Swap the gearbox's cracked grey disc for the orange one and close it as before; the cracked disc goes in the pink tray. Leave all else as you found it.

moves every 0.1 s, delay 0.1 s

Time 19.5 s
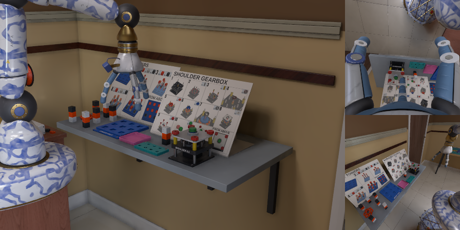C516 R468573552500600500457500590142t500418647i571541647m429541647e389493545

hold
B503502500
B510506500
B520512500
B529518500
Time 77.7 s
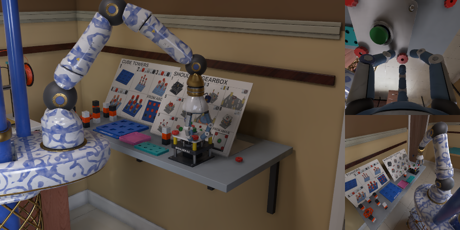C516 R521615589500600500528500404037t500474646i523513646m477513646e453507591

R500500499500553500500
R500500500500553500500
R500500500500553499500
R500500501500553499500
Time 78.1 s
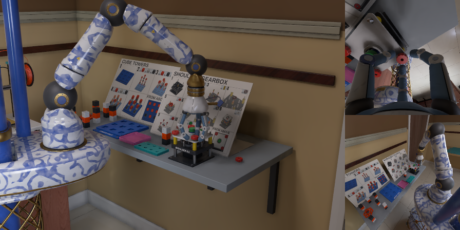C516 R521615589500600500451500413037t500474646i524513646m477513646e453508595

R500500501500552500500t500502500i497499500m503498500
R500500500500552500500t500503499i496498499m503498499
R500499500500552500500t500501500i499500500m500500501
R499499500500552500500t500504500i496498500m503498500
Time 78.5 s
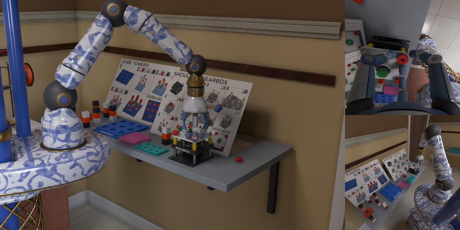C516 R521615589500600500404500472032t500476646i521512646m479512646e453509601

R500500500500544500500m503499501e501507519
R500500500500525500500t500504500m504498500
Rt500504500i496498500m504498500
Rt500504500i496498500m504497500
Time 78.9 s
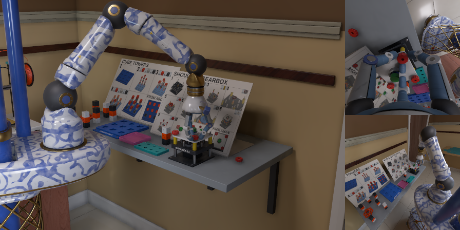C516 R521615589500600500401500514026t500479646i518511646m482511646e453511606

Rt500503499i496497498m504498498
R500500500500492500500t500506497i492495495m509495495
R500500500500472500500t500510495i487492492m514492492
R500500500500454500500
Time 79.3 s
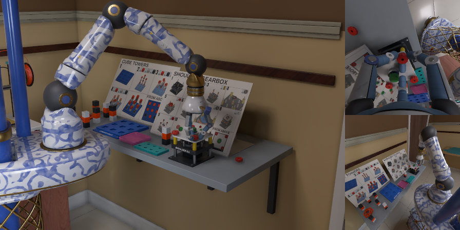C516 R521615589500600500400500495022t500481646i516510646m483509646e453511605

R500499500500448500500t500511495i486491493m514492493
R500499500500448500500
R500499500500447500500
R500499500500447500500m514493493
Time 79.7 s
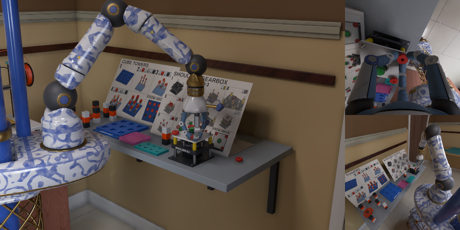C516 R521615589500600500432500426021t500481646i516510646m484509646e453509599

R500499500500447500500
R500499500500447500500
R500499500500447500500
R500499500500447500500
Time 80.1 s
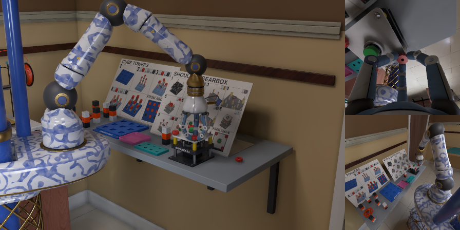C516 R521615589500600500505500400021t500481646i516510646m484509646e453508594

R500499500500447500500
R500499500500448500500
R500499500500448500500
R500499500500448500500
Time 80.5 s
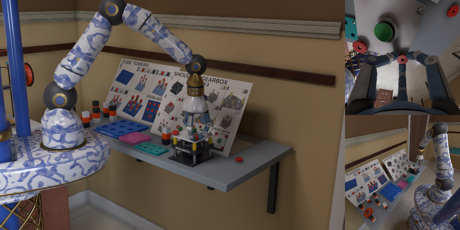C516 R521615589500600500574500432021t500481646i516510646m484509646e453507589

R500499500500447500500
R500499500500447501500
R500499500500447501500
R500499500500447500500
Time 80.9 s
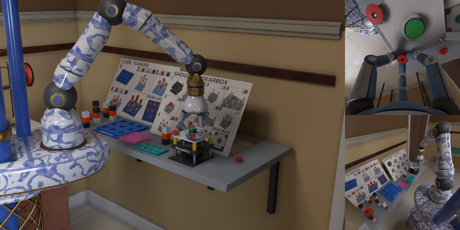C516 R521615589500600500600500505021t500481646i516510646m484509646e453507584

R500499500500448500500
R500499500500448500500i487491492
R500499500500448500500
R499499500500447500500
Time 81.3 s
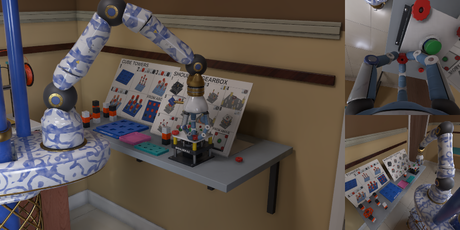C516 R521615589500600500567500574021t500481646i516509646m484509646e454507579

R499499500499447500500
R500499500499447500500
R500499500500447500500
R500499500500447501500
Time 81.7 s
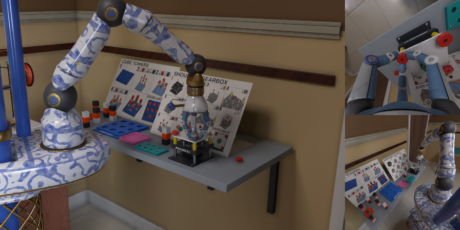C516 R521615589500600500495500600021t500481646i516509646m484509646e454507575

R499499500500447500500
R499499500500447500500
R499499500500448500500
R500499500500448500500
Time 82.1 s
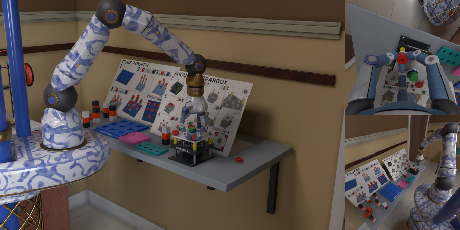C516 R521614589500600500426500567021t500481646i516509646m484509646e455508570

R500499500500447500500e502505483
R500499499499447500500
R500500499499447500500
R499499500500455501500e503506483
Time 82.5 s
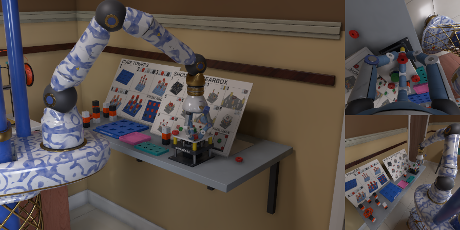C516 R521614589500600499400500495021t500481646i517509646m484509645e455510563

R500497500500476501500
R500494500500493500500e499502492
R500491500
R500491499
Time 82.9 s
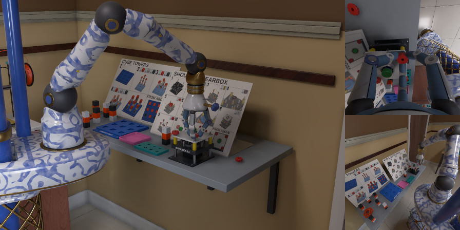C516 R521612589500600499404500473021t500481646i517509646m485509645e455511559

R500494500
R500496501
hold
hold
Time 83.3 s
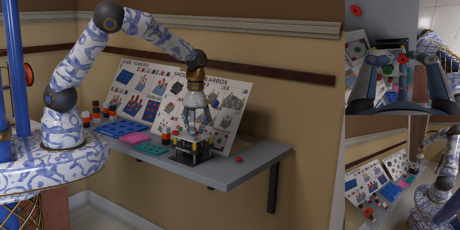C516 R521610589500600500404500473021t500481646i517509646m485509645e454511559

hold
R504496497500513500500
R510493494500528500500i485493493m512492494
R517495491501541500500
R522500488500549500500
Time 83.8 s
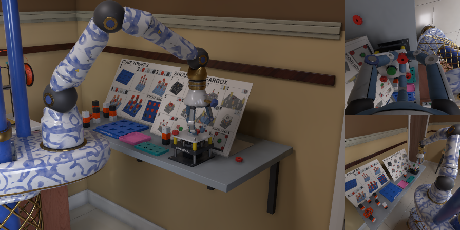C516 R524608588500600500400500501021t500481646i516509646m484509646e456511561

R524503486500553499500
R524505487500554499500
R523508487500554499500
R524510487500553500500
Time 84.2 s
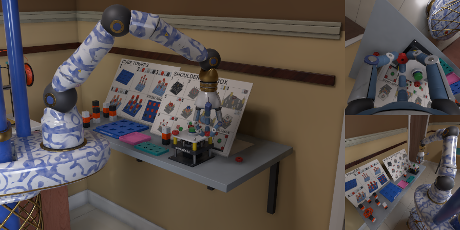C516 R534610582500600500430499571021t500481646i516509646m484509646e462516565

R523512488500553500500
R522513488499554499500
R520515489499554499500
R519517490500553499500
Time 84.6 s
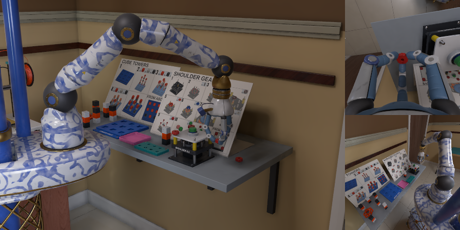C516 R544615577500600500502500600021t500481646i516509646m484509646e470523569

R519519490500554499500
R517521491500554499500
R514523493500553499500
R511524494500552499500
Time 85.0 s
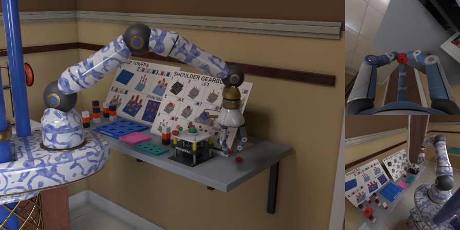C516 R552624573500600500573500568021t500481646i516509646m484509646e477531572

R508525496500551500500
R505524497500547500500
R502519498500531499500
R500514500500515499500
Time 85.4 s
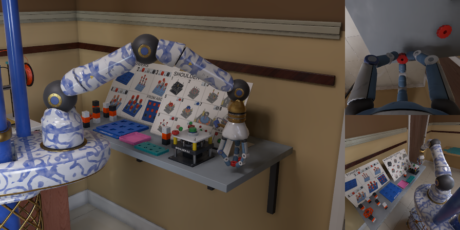C516 R555635572499600500600501504021t500481646i516509646m484509646e481538576

R499509500500506500500
R500506500t500508496i489494494m510494495
R500504500t500503499i496498499m503498499
Rt500499500i501500500m499500500
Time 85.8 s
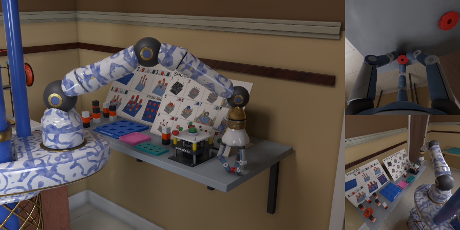C516 R555638572500600500600501496021t500481646i516509646m484509646e482539576

Rt500499500i501501500m499501500
Rt500498500i501501500m498501500
Rt500498500i502501500m498501500
Rt500494500i505503500m495503500
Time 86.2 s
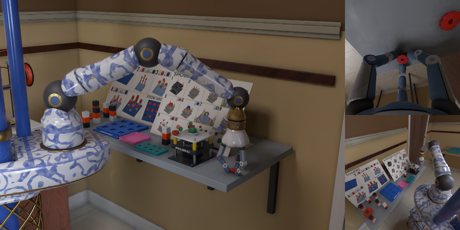C516 R555639572500600500600500496026t500479646i518511646m482510646e482539576

Ri506503500m495503500
Rt500495500
R500498500m497502500
R500491500500502499500
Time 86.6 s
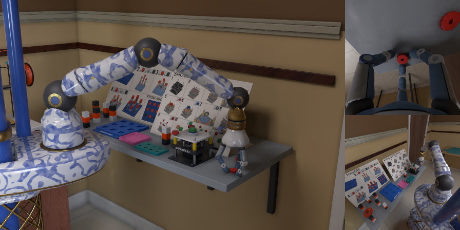C516 R555638572500600500600500496038t500473646i524513646m477513646e482539576

R499481500500507499500
R497469502500522500500
R493461505500538501500
R486458510500548501500
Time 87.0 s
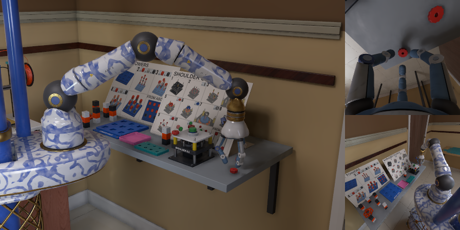C516 R553627573500600500594500465039t500472646i524514646m476514646e478532579

R480460513500551500500
R474464517500553500500
R470469520500553501500
R467475522500552501500
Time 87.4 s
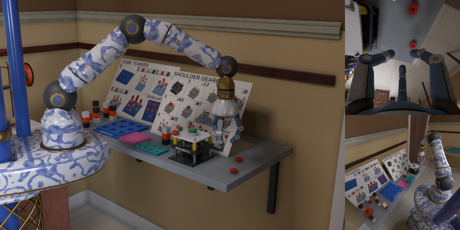C516 R543611579501600500542500409039t500472646i524514646m476514646e467518588

R464480524500552501500
R462485525501552501500
R462489526500552501500
R461493527500552501500
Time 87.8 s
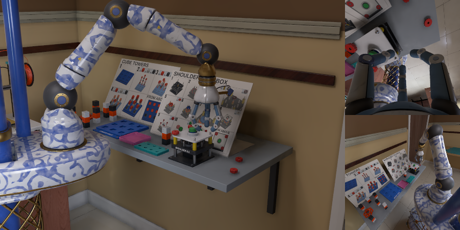C516 R527604589501600500467501406039t500472646i524514646m476514646e452508596

R460497527500552501500
R460503527500552501500
R462509526500552501500
R470517521500547501500
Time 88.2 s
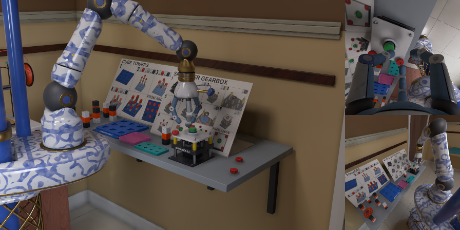C516 R510605600501600500410501456039t500472646i524514646m476514646e439502602

R479523514500539501500t500502500i498499500m501499500
R490522507500523501500t500501500m502499500
R496517503t500505499i493496498m507496498e506507514
R500511500t500503500i497499500m503498500e505507513
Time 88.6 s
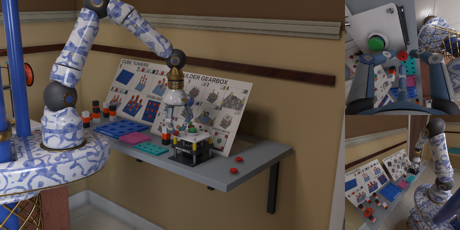C516 R504614604500600500400500492035t500474646i522512646m478513646e438503607

R500506500500500500500t500508501i497498501m506496501e503505509
Rt500503501i498499501m502499501e501502504
Rt500504501i497498501m503498501
R500500500t500503500i495498500m504498500
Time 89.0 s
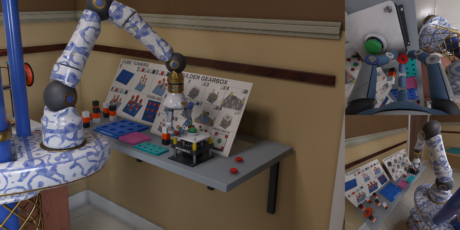C516 R504615604500600500400500492025t500480647i518510647m482510647e438504609

Rt500505498i494497497m506497497
R500500500500496500500t500509496i490494495m510494495
R500500500500477500500i489494494m511494494
R500500500500457500500t500508496
R500500500500447500500t500509496i490493494m511495494
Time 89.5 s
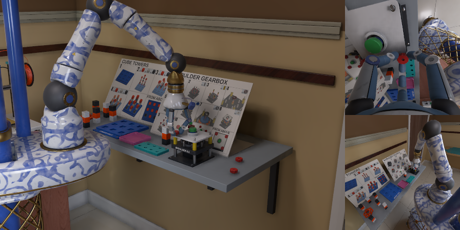C516 R504616604500600500405500469021t500482646i516510646m484509646e439504607

R500499500500445500500t500510495i488492493m513494493
R500499499500445500500t500511495i487490492m515493492
R500499499500445500500i486490492m516492492
R500499499500445500500
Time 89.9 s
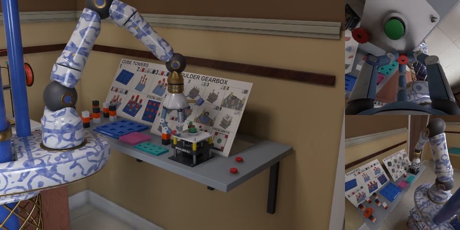C516 R504616604500600500457500410020t500482646i516510646m484509646e440502602

R500499499500445500500
R500499500500445500500
R500499500500445500500
R500499500500445500500
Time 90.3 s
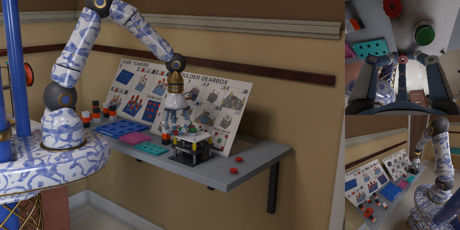C516 R504616604500600500536500407020t500482646i516510646m484508646e441502597

R500499500500445500500
R501499500500445500500
R501499500500445500500
R500499500500445500500
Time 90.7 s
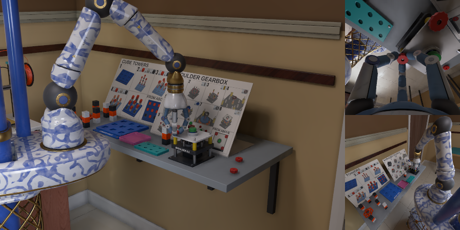C516 R504616604500600500593500463020t500482646i516509646m484508646e442501593

R500499500500446500500
R501499500500445500500
R501499500500445500500i487491493m516494492
R500499501500445500500
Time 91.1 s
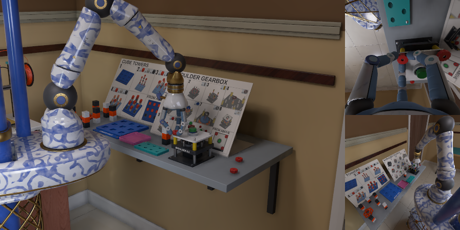C516 R504616604500600500591500542020t500482646i516509646m484508646e442501589

R500499501500445500500
R500499501500445500500
R500499501500445500500
R500499501500445500500
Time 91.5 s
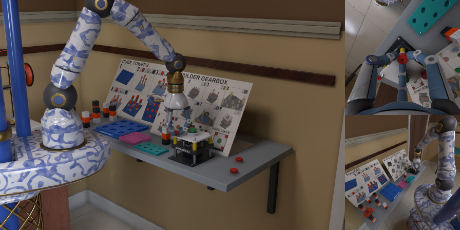C516 R504615604500600500531500595020t500482646i517509646m485509646e443501586

R500499501500445500500
R499500501499446500500
R499500500499446500500
R499499500500445500500
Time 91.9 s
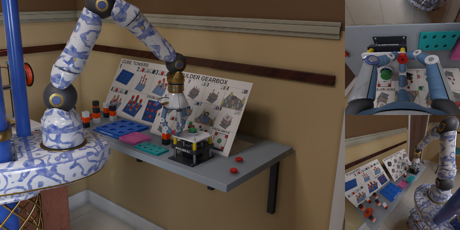C516 R504615604500600500452500588020t500482646i517509646m485509646e444501582

R499499500500444500500
R500500500500445500500t500512494m514492492
R500500500500445500500
R500499500500445500500
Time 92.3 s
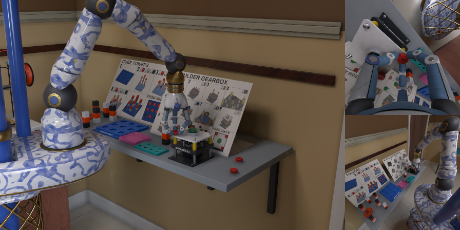C516 R504615605500600500403500525020t500482646i517509646m485509646e445502578

R500500500500448500500t500509496i489493494m511494494
R500500500500463500500t500503499i496498499m504498499e504504485
R500500500500483500500t500499500i501500500m500501500e504504485
R500500499500515500500t500498500i501500500m499501500
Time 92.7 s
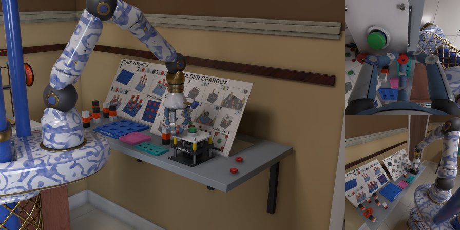C516 R504615605500600500407500462021t500482646i517510646m484509646e447503573

R500500500500542500500t500498500i502500500m499501500
R500500500500553500500t500498500i502501500m499501500
R500500500500556500500t500494500i505503500m495502500
R500499500500556500500i505503500m494503500
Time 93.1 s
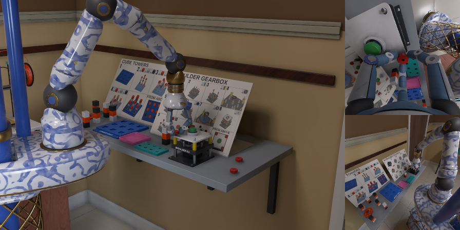C516 R504615604500600500402500521026t500479646i519510646m482511646e446502577

R500499500500555500500t500495500i503503500m495502500
R500500500500555500500
R500500500500556500500i500501500
R500500500500556500500
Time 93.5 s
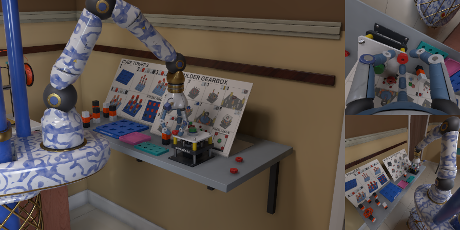C516 R504615604500600500449500586037t500473646i523513646m477513646e444502581

R500500500500555500500
R500500500500556500500
R500499500500556500500
R500499500500555500500
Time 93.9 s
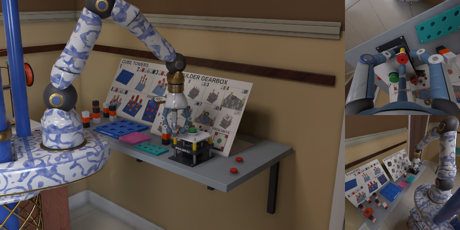C516 R504615604500600500530500596037t500473646i523513646m477513647e443501585

R500500500501555500500
R500500500501556500500
R500499500500556500500
R500499500500555500500
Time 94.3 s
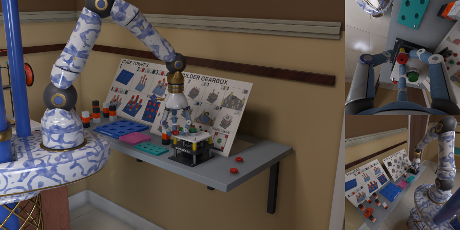C516 R504615604500600501590500543037t500473646i523513646m477513646e443501589

R500500500500555500500
R499500499500556500500
R499500500500556500500
R500500500500556500500
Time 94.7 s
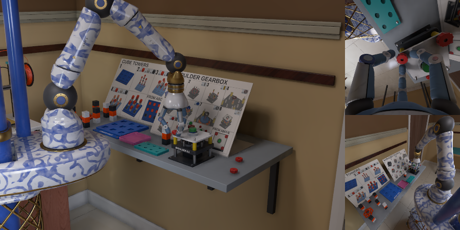C516 R504615604500600500593500463037t500473646i523513646m477513646e442501592

R500500500500556500500
R500500500500555500500
R500500500500555500500
R500500500500556500500
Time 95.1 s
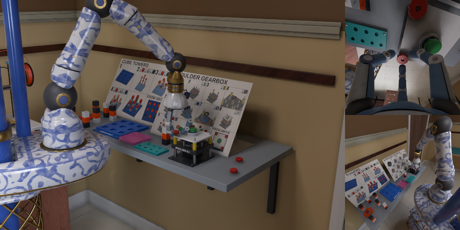C516 R504615604500600500535500406037t500473646i523513646m477513646e441502596

R500500500500556500500
R500500499500556500500
R500500500500555500500t500502500i498499500m502499500
R500499500500556500500i497498499m503498499
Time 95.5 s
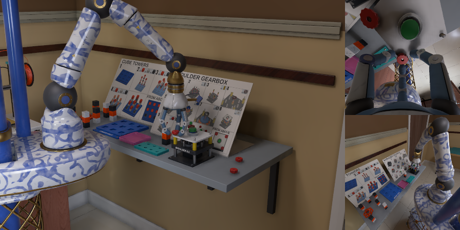C516 R504615604500600500455500411037t500473646i523513646m477513646e440502600

R500499500500556500500t500506498i492495497m508496497
R500500500500555500500t500504500i497498500m503498500
R499501500500551500500t500504501i498499501m502499501
R500500500500532500500t500502501i499500502m501499502
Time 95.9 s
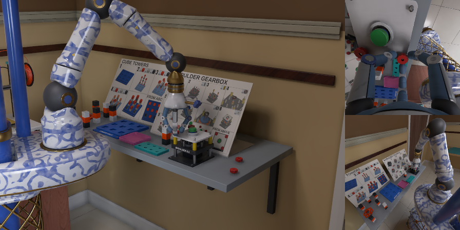C516 R504615604500600500404500473026t500478646i518510645m482511645e439503605

R500499500500512500500t500504501i497498501m503498501
Rt500501500i499500500m501500500
R500500500t500506498i493496497m507496497
R500500500500496500500t500511495i488493493m513493493
